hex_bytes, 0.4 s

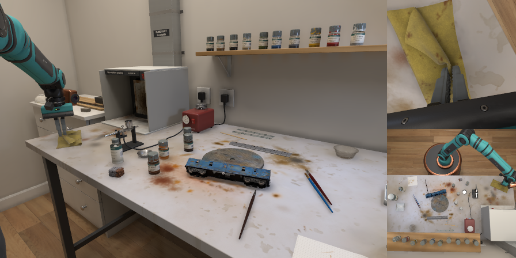R -562 299 960, 0 100 0, -90 0 -44, 6. Camera 332, -1 29 96, 100 2 0

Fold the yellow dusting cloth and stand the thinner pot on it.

7FC81D853800800800F01
